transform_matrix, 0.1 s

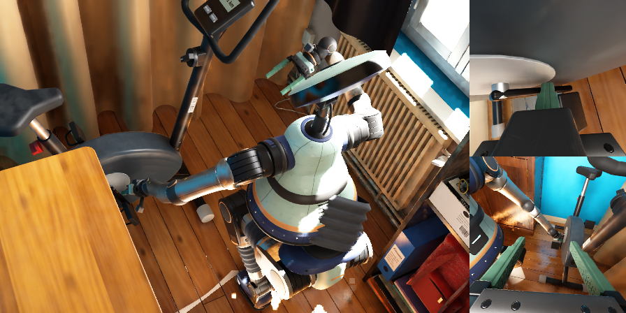R 355 -55 806, -9 90 -42, 99 12 4, 80. L 489 499 230, 55 32 -77, -11 -89 -45, 0. Camera -711 797 2072, 51 -35 -79, -44 -89 11
right matrix: -0.090 0.992 -0.093 0.355 0.416 0.122 0.901 -0.055 0.905 0.043 -0.423 0.806; gripper: 0.080
left matrix: 0.827 -0.106 0.552 0.489 -0.329 -0.888 0.322 0.499 0.456 -0.448 -0.769 0.230; gripper: 0.000

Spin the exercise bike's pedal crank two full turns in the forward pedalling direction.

right matrix: -0.090 0.992 -0.093 0.354 0.414 0.122 0.902 -0.055 0.906 0.043 -0.422 0.806
left matrix: 0.829 -0.229 0.509 0.480 -0.513 -0.674 0.531 0.553 0.222 -0.702 -0.677 0.240
